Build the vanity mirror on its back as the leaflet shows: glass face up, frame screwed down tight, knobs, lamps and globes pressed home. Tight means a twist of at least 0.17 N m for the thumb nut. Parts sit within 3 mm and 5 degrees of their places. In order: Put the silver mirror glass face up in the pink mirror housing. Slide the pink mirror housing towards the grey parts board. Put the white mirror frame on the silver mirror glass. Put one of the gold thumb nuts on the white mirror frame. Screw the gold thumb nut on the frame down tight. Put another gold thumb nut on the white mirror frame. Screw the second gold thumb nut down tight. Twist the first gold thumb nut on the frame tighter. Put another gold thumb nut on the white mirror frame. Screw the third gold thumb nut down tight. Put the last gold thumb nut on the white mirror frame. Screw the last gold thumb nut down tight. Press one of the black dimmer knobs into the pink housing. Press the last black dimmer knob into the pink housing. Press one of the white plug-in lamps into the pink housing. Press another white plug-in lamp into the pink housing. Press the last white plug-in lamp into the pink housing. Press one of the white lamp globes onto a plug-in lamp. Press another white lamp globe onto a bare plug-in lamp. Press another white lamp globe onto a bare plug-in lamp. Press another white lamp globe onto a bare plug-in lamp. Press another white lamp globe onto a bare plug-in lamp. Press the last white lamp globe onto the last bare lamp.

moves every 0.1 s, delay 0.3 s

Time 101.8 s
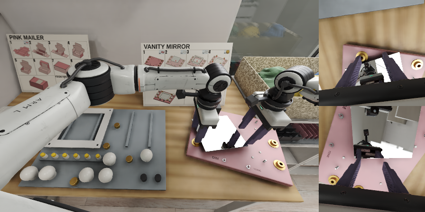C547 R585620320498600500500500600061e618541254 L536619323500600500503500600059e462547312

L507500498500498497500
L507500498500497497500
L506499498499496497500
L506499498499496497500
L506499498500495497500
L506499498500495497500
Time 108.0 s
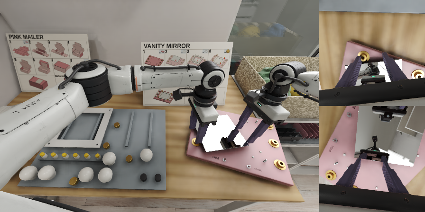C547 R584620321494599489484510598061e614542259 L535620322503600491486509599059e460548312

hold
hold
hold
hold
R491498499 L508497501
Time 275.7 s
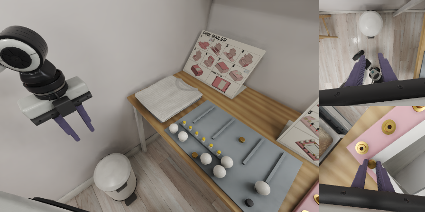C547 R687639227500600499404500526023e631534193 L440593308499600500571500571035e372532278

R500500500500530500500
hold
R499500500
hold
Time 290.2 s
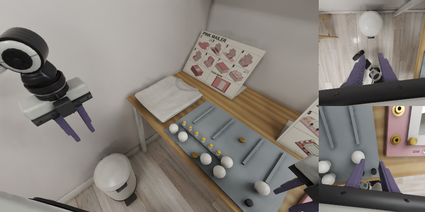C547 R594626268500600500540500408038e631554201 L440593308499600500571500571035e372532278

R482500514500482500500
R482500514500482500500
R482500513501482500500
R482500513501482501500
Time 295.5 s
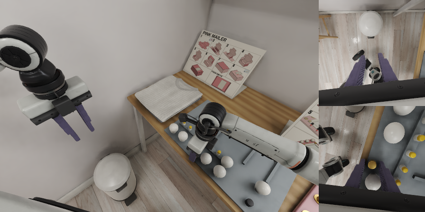C547 R537643310499600500566500575034e595576262 L440593308499600500571500571035e372532278

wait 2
R500493500
R500484500
R500476500
R501470499
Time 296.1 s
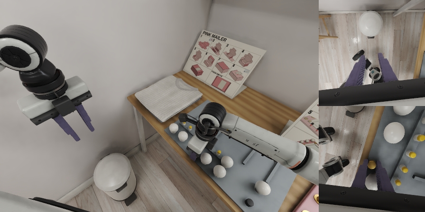C547 R537643310499600500566500575022e595575262 L440593308499600500571500571035e372532278

R505468496499499500500
R511471493499497500500
R524482485500493500500
R536493477500489500500
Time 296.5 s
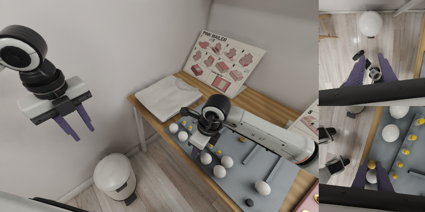C547 R537633310499600501566500575022e597572264 L440593308499600500571500571035e372532278

R540499472499488500500
R541500472499488500500
R541500472499487500500
R540501472499487500500
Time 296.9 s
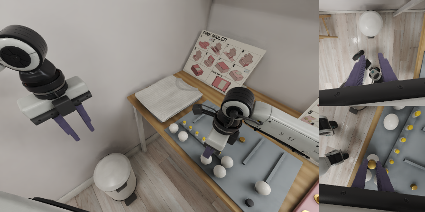C547 R549625302499600501556500583022e611567254 L440593308500600500571500571035e372532278

R540501472499488500500
R540500473500488500500
R541500473500488499500
R541500473499488499500
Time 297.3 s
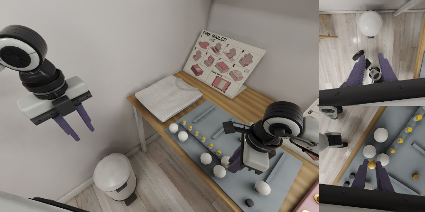C547 R567625289499600500539500592022e624561235 L440593308500600500571500571035e372532278

R541500473499488500500
R541500473500488500500
R540500471500488500500
R538500469499487500500
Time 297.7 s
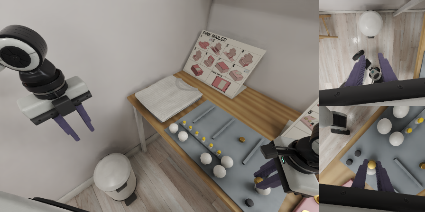C547 R583625278499600500523500597022e630554219 L440593308500600500571500571035e372532278

R535500466499487500500
R533500463500488500500
R531500461500488499500
R530500461500487499500
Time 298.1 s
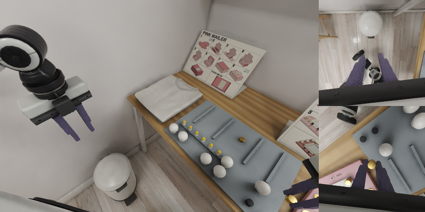C547 R600625265499600500504500600022e632541199 L440593308500600500571500571035e372532278

R531500462500487500500
R531500461499487500500
R531500461499487500500
R531500462499487500500
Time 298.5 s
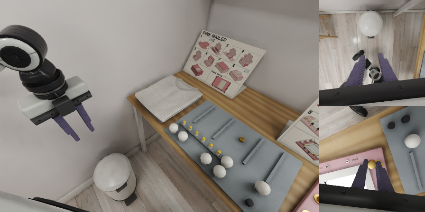C547 R616625246499600500483500598022e625521178 L440593308500600500571500571035e372532278

R531500462500488500500e484485480
R531501462500487500500e485490482
R531501462500487500500
R530501462499487499500
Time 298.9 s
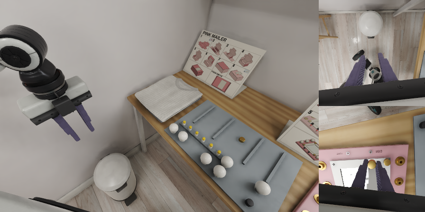C547 R628625230499600499466500594022e619513171 L440593308500600500571500571035e372532278

R528502466499488499500
R523504471500490500500
R514507482500494500500
R505508493
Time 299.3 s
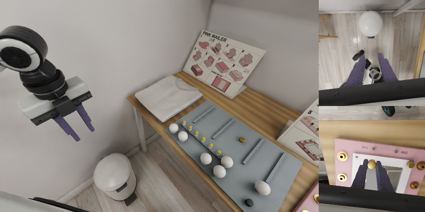C547 R643626211499600499447500585022e612509163 L440593308500600500571500571035e372532278

R500505500
R500502500
hold
R500500500
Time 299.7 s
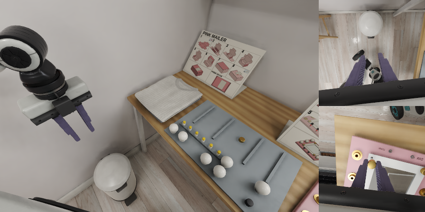C547 R648629205499600499441500581022e612510162 L440593308500600500571500571035e372532278

hold
R500502500500499500500
R499505500500497500500
R499509499500495500500
R499512499500495500500
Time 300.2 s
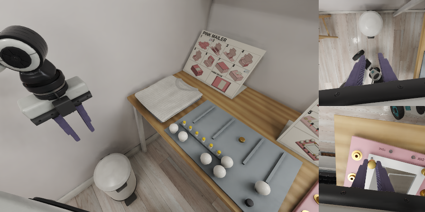C547 R648629205499600499441500580022e612510163 L440593308499600500571500571035e372532278

R499511499500496499500
R500508500
R500507500500499500500
R500506499
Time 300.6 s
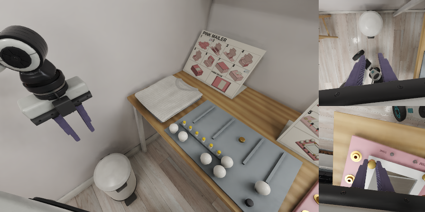C547 R648633204500600499435500576022e614512164 L440593308499600500571500571035e372532278

R500505500
R500505500
R500504500
R500503500
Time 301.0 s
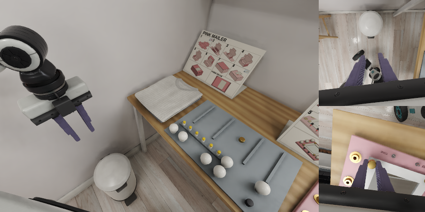C547 R647636204500600499434500575022e615513165 L440593308499600500571500571035e372532278

hold
hold
R500501500500523500500e500502499
R500501500500546500500
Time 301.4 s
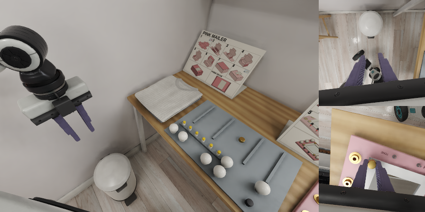C547 R648638204500600499434500575022e616514165 L440593308500600500571500571035e372532278

R500501500500553500500
R500501500500553500500
R500501501500553500500e501498503
R500501501500553500500
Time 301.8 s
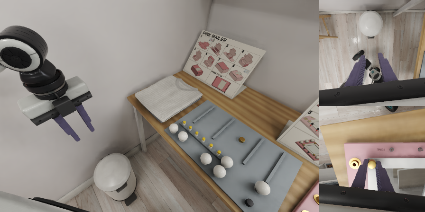C547 R647638204500600499483500599022e616513166 L440593308500600500571500571035e372532278

R500501501501554500500
R500501500501554500500
R500501500500553500500e502497504
R501501500500553500500e502498504
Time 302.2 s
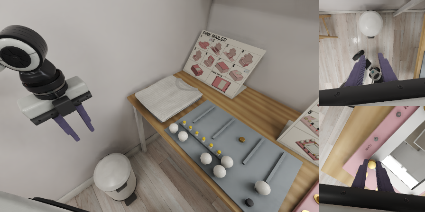C547 R647637204499600500552500586022e617512167 L440593308500600500571500571035e372532278

R501501500500553500500e502496505
R501501500500554500500e502496506
R501501500500554500500e502495507
R501500501500553500500e502495507
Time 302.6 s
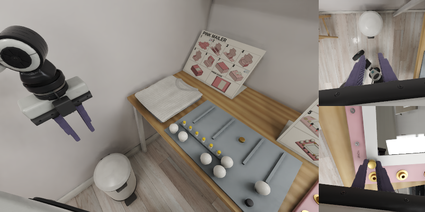C547 R647638205499600500599501511022e618510170 L440593308500600500571500571035e372532278

R501500501500553499500e502495507
R500500500500554499500
R501500500500554500500
R501500500500553500500
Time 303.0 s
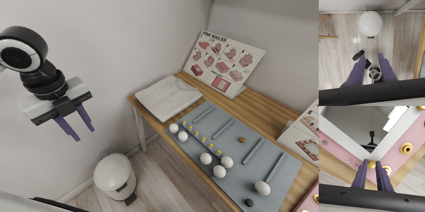C547 R647638205500600501582500443022e618509172 L440593308499600500571500571035e372532278

R501500500500553500500
R501500500500553500500
R501500500500554500500e502495511
R501500500500554500500e502495511
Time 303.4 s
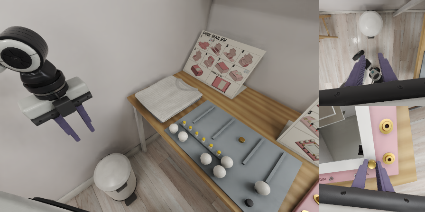C547 R648638205500600500503500400022e620506178 L440593308499600500571500571035e372532278

R500500500500553500500e502495513
R500500500500553500500e503494515
R500500500499553500500e503495515
R501500500499553500500
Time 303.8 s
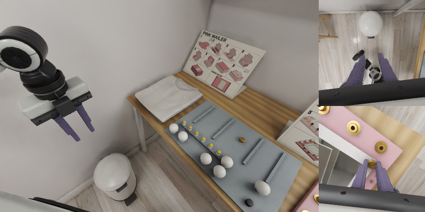C547 R648638205500600500429501429022e621503183 L440593308499600500571500571035e372532278

R500500500500553500500
R500500500500550500500
R500500500500531500500
hold
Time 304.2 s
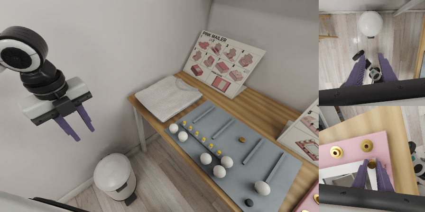C547 R648638204500600500400500504022e622501190 L440593308499600500571500571035e372532278

hold
R500500500500500500514
R500500500500500500512
hold
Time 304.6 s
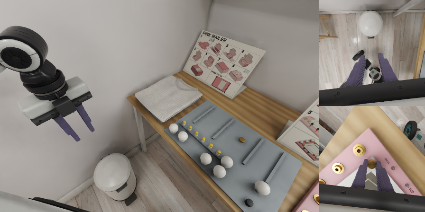C547 R648638204500600500405501531022e622500193 L440593308499600500571500571035e372532278

hold
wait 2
R500500500500496500500
R500500500500477500500
R500500500500457500500
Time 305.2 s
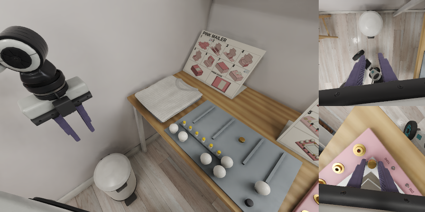C547 R648638204500600500405500531034e622500193 L440593308499600500571500571035e372532278

R500500500500449500500e497505482
R499500499500447500500e497506481
R499500500500447500500e498506483
R500500500500447500500e498506486
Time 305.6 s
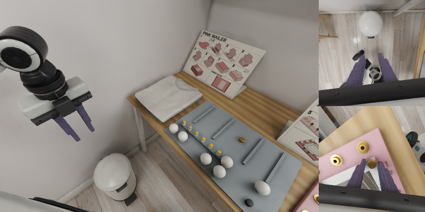C547 R648638204501600500400501497034e622501190 L440593308499600500571500571035e372532278

R501501500500447500500e498506487
R500500499500447500500e497506487
R500500500500447499500e497506488
R500500500500447499500e497506489
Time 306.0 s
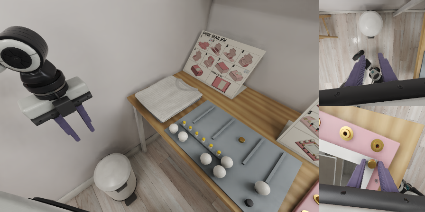C547 R648638205500600500442500418034e620504181 L440593308500600500571500571035e372532278

R500499500500447500500e498505489
R500500500500447500500e498505490
R501501500500446500500e498506492
R500500500500446500500e498506492
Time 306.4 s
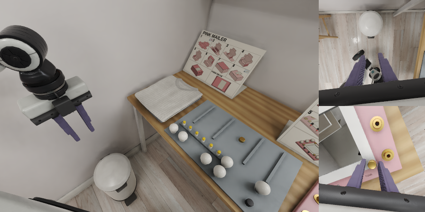C547 R648638205501600501510500400034e619506177 L440593308500600500571500571035e372532278

R500499500500447500500e498505492
R500500500500447500500e498505493
R500500500500447500500e498505493
R500500500500447500500e498505493
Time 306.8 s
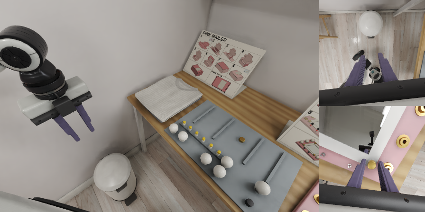C547 R648638205500600501580500440034e618508173 L440593308499600500571500571035e372532277

R500500500500447500500e498505494
R500500500500447500500
R500500500500447500500
R500500501500446500500
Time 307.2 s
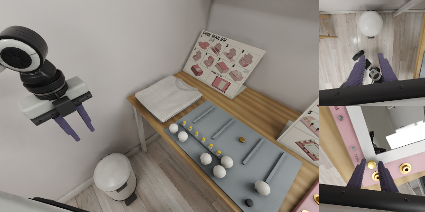C547 R647638205500600501596500527034e617511169 L440593308500600500571500571035e372532278

R500500500500446500500
R500500500500447500500e498505494
R500500500500447500500e498506494
R500500500500447500500e499504496
